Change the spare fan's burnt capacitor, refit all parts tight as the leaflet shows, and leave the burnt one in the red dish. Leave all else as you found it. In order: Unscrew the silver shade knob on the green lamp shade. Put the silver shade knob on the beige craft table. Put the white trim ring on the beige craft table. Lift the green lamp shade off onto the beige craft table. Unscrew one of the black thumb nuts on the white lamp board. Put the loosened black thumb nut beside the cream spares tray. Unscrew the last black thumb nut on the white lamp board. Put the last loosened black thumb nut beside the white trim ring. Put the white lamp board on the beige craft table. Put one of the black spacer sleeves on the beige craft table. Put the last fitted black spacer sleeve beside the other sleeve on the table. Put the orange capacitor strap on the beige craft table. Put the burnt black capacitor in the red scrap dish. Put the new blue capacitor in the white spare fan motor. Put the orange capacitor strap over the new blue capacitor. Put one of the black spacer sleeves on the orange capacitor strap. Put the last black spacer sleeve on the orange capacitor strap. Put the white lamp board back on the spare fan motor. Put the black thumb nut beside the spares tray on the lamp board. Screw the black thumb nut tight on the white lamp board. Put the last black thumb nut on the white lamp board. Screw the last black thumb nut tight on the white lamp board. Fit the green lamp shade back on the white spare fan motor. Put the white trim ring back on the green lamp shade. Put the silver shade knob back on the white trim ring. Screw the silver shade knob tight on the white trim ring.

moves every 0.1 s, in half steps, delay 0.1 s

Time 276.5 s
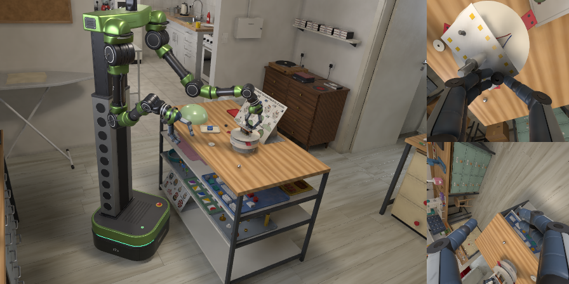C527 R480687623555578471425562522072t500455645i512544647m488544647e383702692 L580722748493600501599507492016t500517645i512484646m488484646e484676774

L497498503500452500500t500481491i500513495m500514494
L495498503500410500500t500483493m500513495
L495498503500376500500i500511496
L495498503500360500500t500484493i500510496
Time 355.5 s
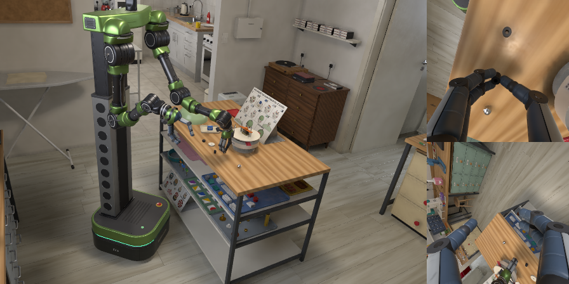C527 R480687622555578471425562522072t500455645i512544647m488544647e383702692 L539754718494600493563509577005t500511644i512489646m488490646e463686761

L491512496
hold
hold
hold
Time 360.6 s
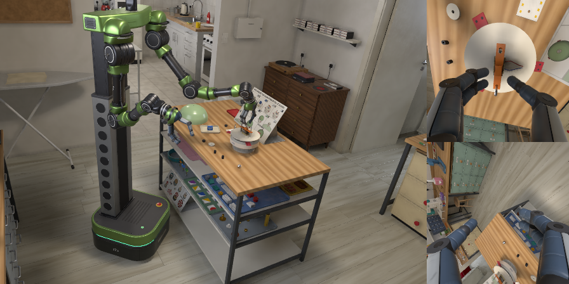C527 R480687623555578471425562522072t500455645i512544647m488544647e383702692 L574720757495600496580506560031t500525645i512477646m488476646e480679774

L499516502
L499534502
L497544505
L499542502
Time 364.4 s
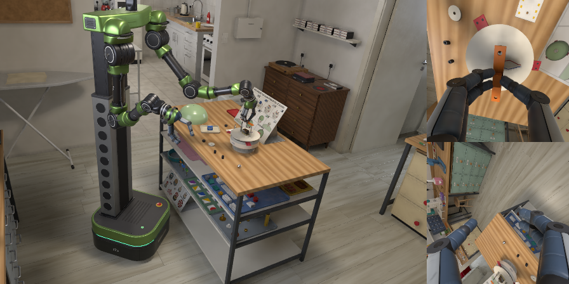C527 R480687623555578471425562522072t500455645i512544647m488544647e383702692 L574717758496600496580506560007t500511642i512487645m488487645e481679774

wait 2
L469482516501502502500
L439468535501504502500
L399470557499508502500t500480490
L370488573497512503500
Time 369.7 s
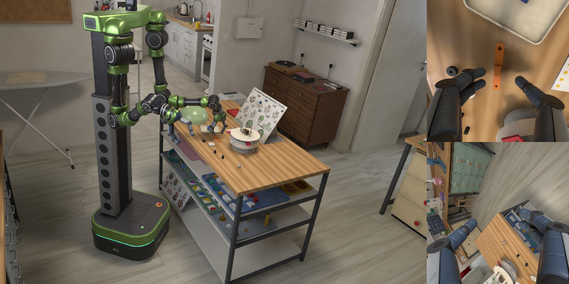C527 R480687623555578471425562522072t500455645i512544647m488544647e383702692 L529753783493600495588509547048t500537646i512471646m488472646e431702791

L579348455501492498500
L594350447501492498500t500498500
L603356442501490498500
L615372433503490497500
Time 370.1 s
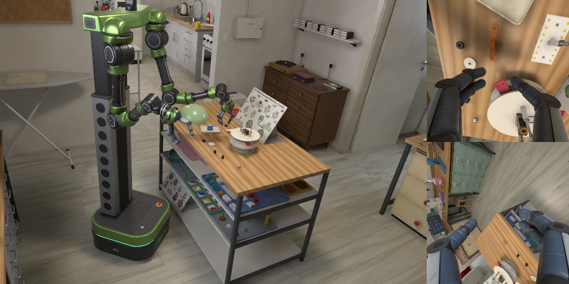C527 R480687623555578471425562522072t500455645i512544647m488544647e383702692 L541730776494600496586507551042t500531645i512471646m488472646e445699788

L625394426503488497500
L622426427503488497500
L602462440501490498500
L577490455501492498500
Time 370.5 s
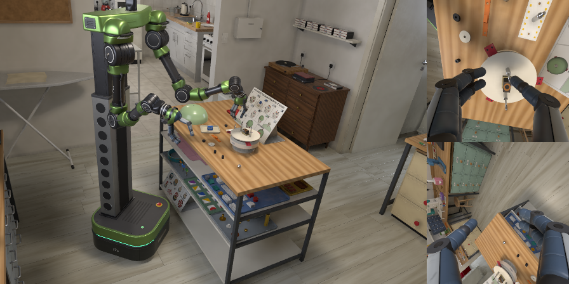C527 R480687623555578471425562522072t500455645i512544647m488544647e383702692 L561715765496600497582505557041t500530646i512471646m488472646e468689780

L559504466501494498500
L545508474
L534508481
L522506488499498498500
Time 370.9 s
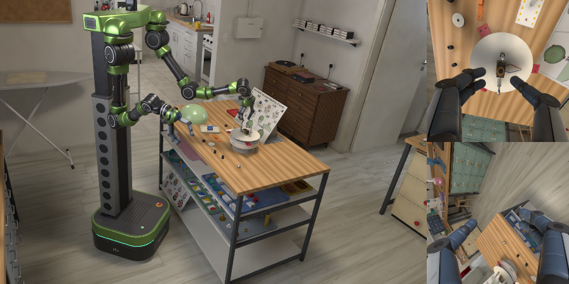C527 R480687623555578471425562522072t500455645i512544647m488544647e383702692 L570715759496600498581504559041t500530646i512471646m488472646e478681775

L514504492
hold
hold
hold
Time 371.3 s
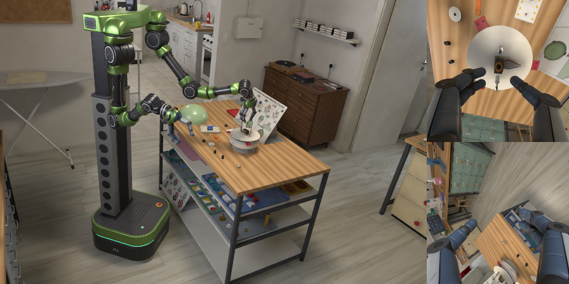C527 R480687623555578471425562522072t500455645i512544647m488544647e383702692 L573716758497600498580504560041t500530646i512471646m488472646e480679774

hold
L500528500
L502558499502498499500
L502576499
L502572499
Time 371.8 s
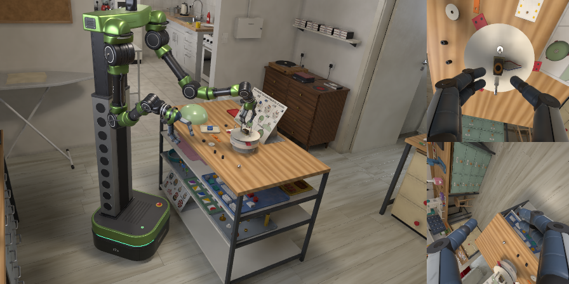C527 R480687623555578471425562522072t500455645i512544647m488544647e383702692 L574721757497600498580504560041t500530646i512471646m488472646e480679774

L500556500499500498500
L498542501
L496532501
L496524501
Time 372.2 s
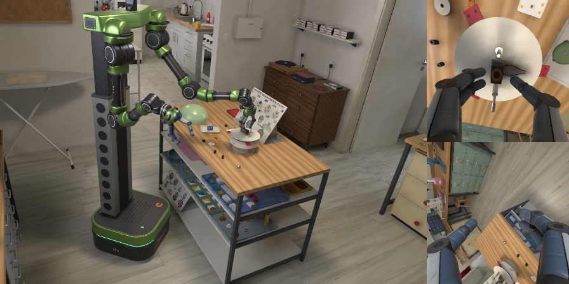C527 R480687623555578471425562522072t500455645i512544647m488544647e383702692 L574730757497600498580503560041t500530646i512471646m488472646e479680774

L498520501
L498514501
hold
L499504502
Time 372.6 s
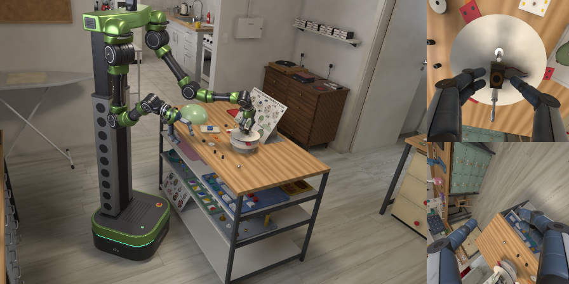C527 R480687623555578471425562522072t500455645i512544647m488544647e383702692 L574733757497600498580503560041t500530646i512471646m488472646e479680774

hold
hold
hold
Lt500496500i500504500m500504500
Lt500488500i500512500m500511500
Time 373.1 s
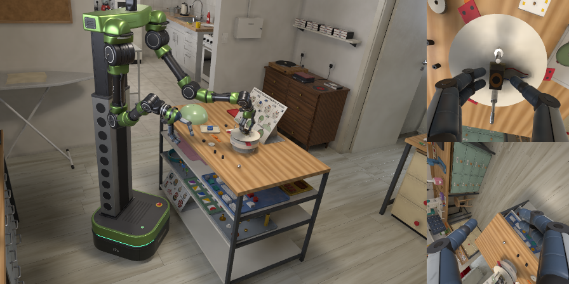C527 R480687623555578471425562522072t500455645i512544647m488544647e383702692 L574734757497600498580503560041t500530646i512471646m488472646e479680774

Lt500488500m500511500
Lt500494500i500504500m500504500
Lt500492497i500506498m500506498
Lt500483491i500514494m500514494
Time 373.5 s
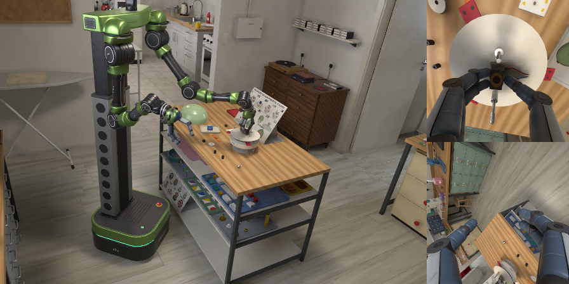C527 R480687623555578471425562522072t500455645i512544647m488544647e383702692 L574734757497600498580503560022t500519646i512480647m488480647e479680774

Lt500473485i500523490m500523490
L498498501t500473484i500525489m500525489
L498496501t500473485i500526489m500526489
L498494501
L498492501
L499488502
L499482502
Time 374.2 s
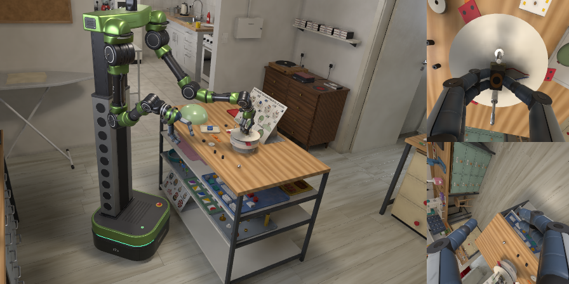C527 R480687623555578471425562522072t500455645i512544647m488544647e383702692 L574734757497600498580504560015t500514643i512482646m488482645e479680774

L499474502
L496474501
L496480501
hold
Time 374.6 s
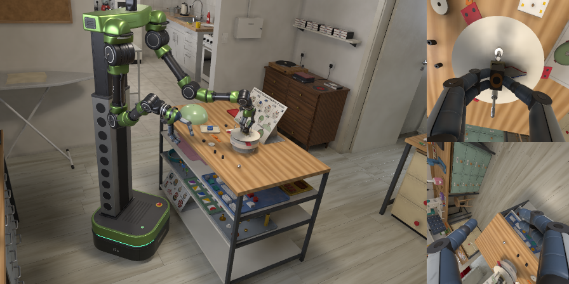C527 R480687623556578471425562522072t500455645i512544647m488544647e383702692 L574731757498600498580503560015t500514643i512482646m488482646e479680774

L498492501
hold
hold
hold
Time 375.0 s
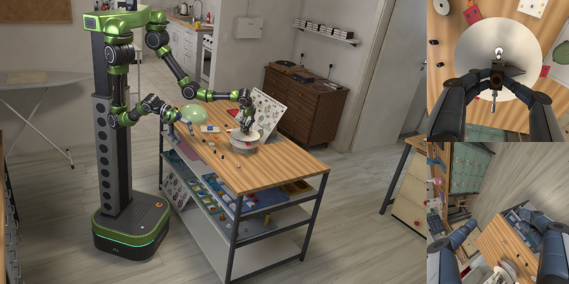C527 R480687623555578471425562522072t500455645i512544647m488544647e383702692 L574730757497600498580503560015t500514643i512482646m488482646e479680774

hold
L497450505
L496406517
L495380553500498500500
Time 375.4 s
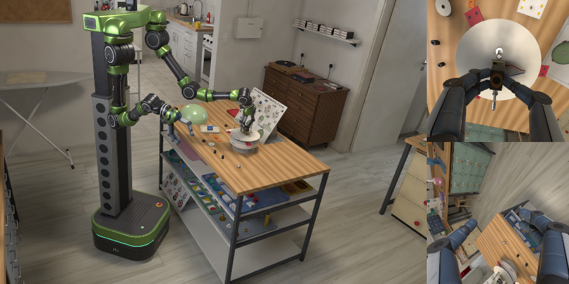C527 R480687623555578471425562522072t500455645i512544647m488544647e383702692 L574727758497600498580503560015t500514643i512482646m488482646e479680774

L494388595500496500500
L492416636499494502500
L493442665499492502500t500474486
L490462678499492502500
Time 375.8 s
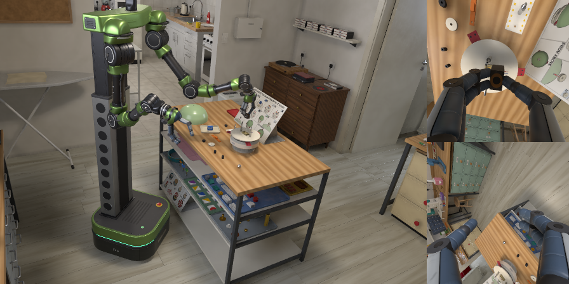C527 R480687622556578471425562522072t500455645i512544647m488544647e383702692 L573710772498600498578503562015t500514643i512482646m488482646e480680779

L491468682501492502500
L490470684501492502500
L490472684501490502500
L491474686500490500500
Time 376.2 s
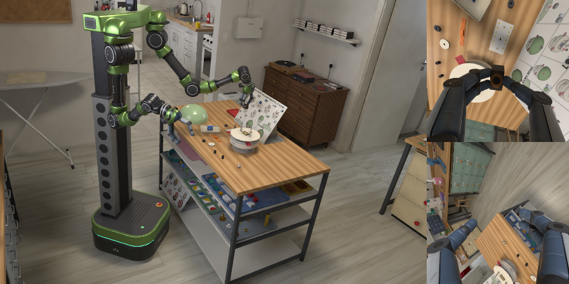C527 R480687623555578471425562522072t500455645i512544647m488544647e383702692 L573705801496600497575505565015t500515643i512482646m488482646e481681790

L493476686500490500500
L491476688500492500500
L491474688500492500500
L491472686500492500500
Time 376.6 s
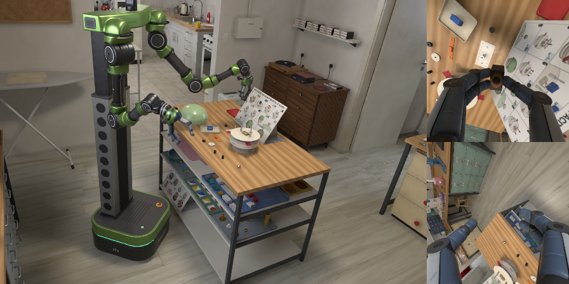C527 R480687623556578471425562522072t500455645i512544647m488544647e383702692 L572702830496600496572506569015t500515643i512482646m488482646e482679803

L490472684500492500500
L490470684502492501500
L490470682502492499500
L490470682502490499500
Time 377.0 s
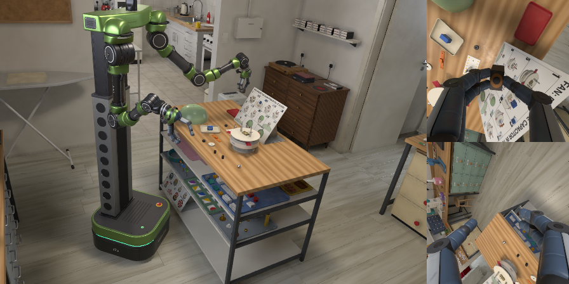C527 R480687623556578471425562522072t500455645i512544647m488544647e383702692 L571698860495600496569506572015t500515643i512482646m488482646e486672817

L489472679500490500500
L490474653
L490478620500494500500
L493484591
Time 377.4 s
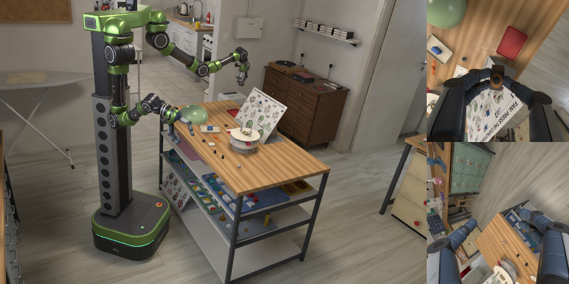C527 R480687623556578471425562522072t500455645i512544647m488544647e383702692 L570694887495600495565507575015t500515643i512482646m488482646e489660832

L494486572502496499500
L495488553
L496490540
L496494526
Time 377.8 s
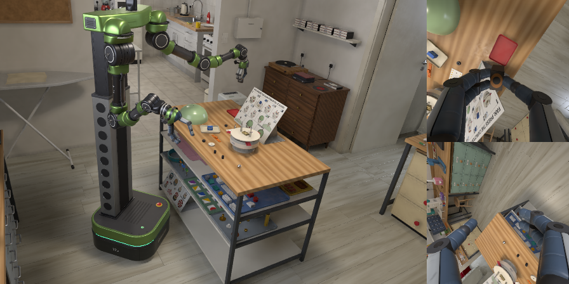C527 R480687623555578471425562522072t500455645i512544647m488544647e383702692 L570692898495600495564507577015t500515643i512482646m488482646e490651839

L496494516t500475487i500526488m500526488
L496496507
hold
hold
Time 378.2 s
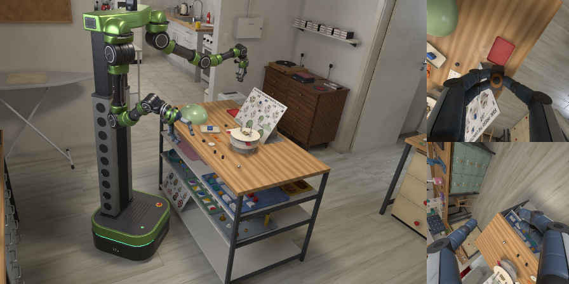C527 R480687623555578471425562522072t500455645i512544647m488544647e383702692 L570692901495600495564507577015t500515643i512482646m488482645e491649841

hold
hold
hold
hold
L497496497
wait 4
R498504499 L495502497
R498514499e501514498 L495510497e500512500
R498526499e501526498 L495522497e500524500
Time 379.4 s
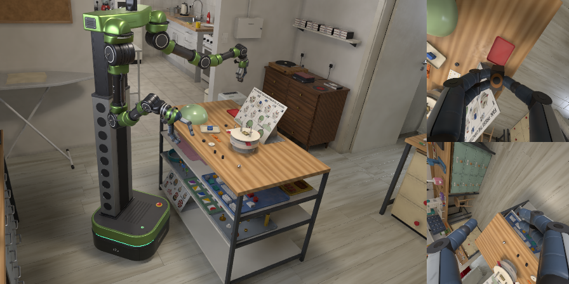C527 R480687623555578471425562522072t500455645i512544647m488544647e383702692 L570692901495600496564507577015t500515643i512482646m488482645e491649841

R498538499e501542498 L498534499e502538501
R498548499e501550498 L498546499e502546501
R498560499e499554502 L498558499e500554500
R498568499e495556505 L498566499e500556500
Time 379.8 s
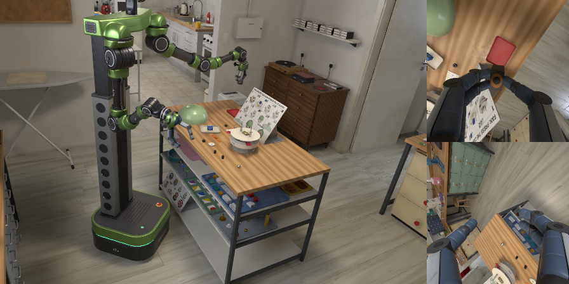C527 R480694623555578471425562522072t500455645i512544647m488544647e383707692 L570698901495600496564507577015t500515643i512482646m488482645e491654841

R496566499e497556503 L498562499e500556500
R496560499e498558501 L498558499e500556500
R495558497e502558499 L496554499e500556500
R497558497e501558498 L496554499e500556500
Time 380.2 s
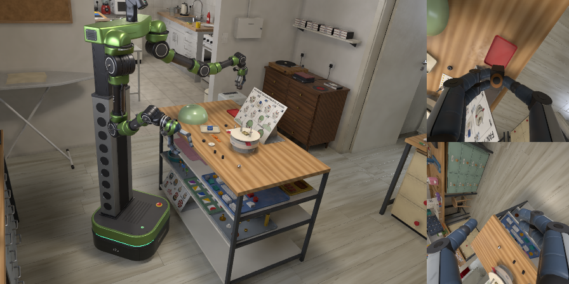C527 R480704623555578471425562522072t500455645i512544647m488544647e383716693 L570709901495600496564507577015t500515643i512482646m488482645e491663841

R497558497e502558499 L496556499e500556500
R498556499e501558498 L498554499e502554499
R498556499e501558498 L497554497e502556499
R498558499e500558500 L497556497e502556499
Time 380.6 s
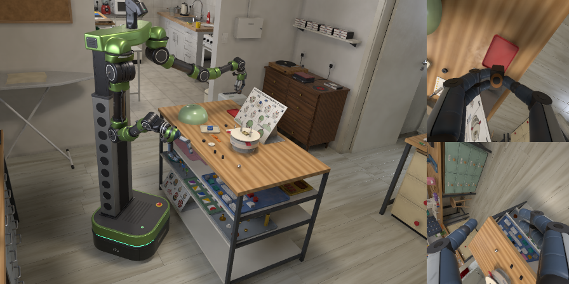C527 R480713623555578471425562522072t500455645i512544647m488544647e383725693 L570718901495600496564507577015t500515643i512482646m488482645e490672841

R498556499e502558499 L497554497e502556499
R498558499e500558500 L498556499e502554499
R498556499e501558498 L498552499t500476488i500526487m500526487e502554501
R498556499e501558498 L498552499e502554501
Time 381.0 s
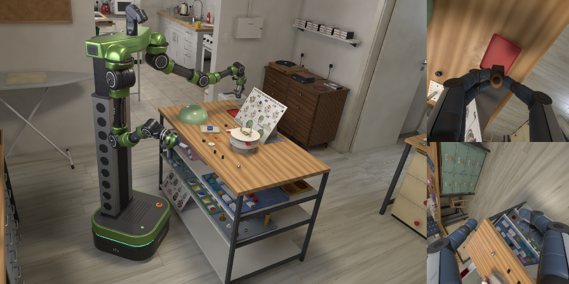C527 R480722623555578471425562522072t500455645i512544647m488544647e383734693 L570727901495600496564507577015t500515643i512482646m488482645e491681841

R498556499e501558498 L498552499e500556500
R498558499e500558500 L498556499e500556500
R498556499e500558500 L498554499e500556500
R498556499e500558500 L496554499e500556500
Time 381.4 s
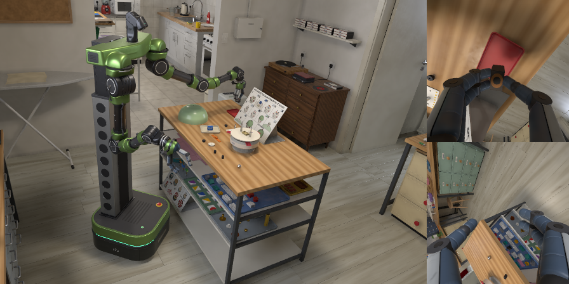C527 R480731623555578471425562522072t500455645i512544647m488544647e383743693 L570736901495600496564507577015t500515643i512483645m488482645e491690841

R498556499e500558500 L496554499e500554500
R498556499e502556499 L498552499e500554500
R498556499e502556499 L498552499e502554499
R498552499e503558497 L498548499e502552501
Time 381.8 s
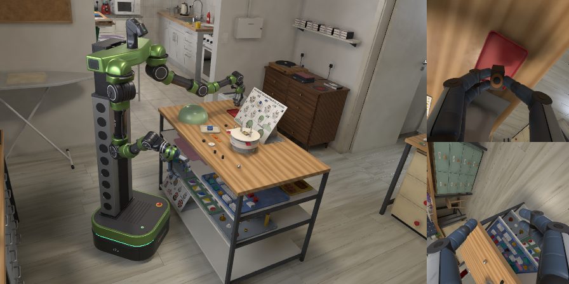C527 R480740623556578471425562522072t500455645i512544647m488544647e383752693 L570745901495600496564507577015t500515643i512483645m488482645e490699841

R498544499e506558492 L498540499e502552501
R498530499e507546494 L498528499e502540501
R498518499e505528495 L498516499
hold
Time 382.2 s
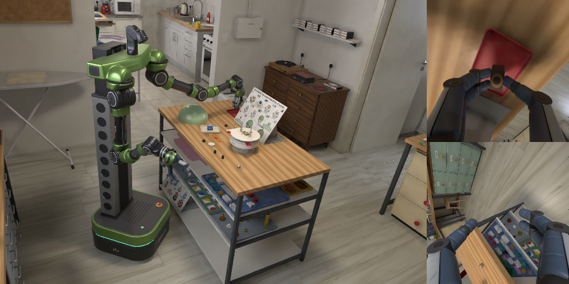C527 R480747623555578471425562522072t500455645i512544647m488544647e383761692 L570752901495600496564507577015t500515643i512483645m488483645e491708841

hold
hold
L498520499499498496500
L496538499
L496546499499500496500
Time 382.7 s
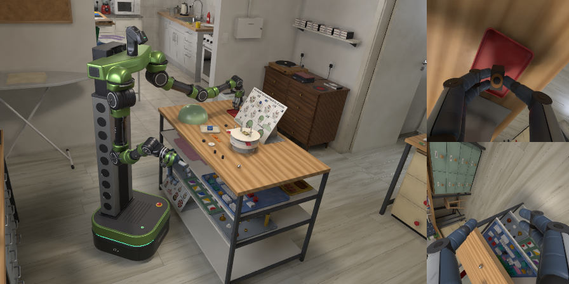C527 R480747623555578471425562522072t500455645i512544647m488544647e383762692 L570753901495600495564506577015t500515643i512483645m488483645e491709841

L498538499
L498528499
L498516499
L498510499
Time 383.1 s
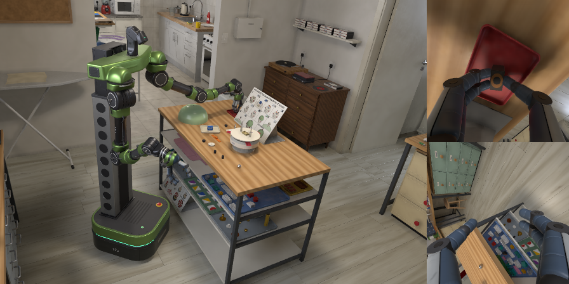C527 R480747623555578471425562522072t500455645i512544647m488544647e383762692 L570759901497600495564506577015t500515643i512483645m488483645e489712841

hold
hold
hold
Lt500487495i500514495m500514495
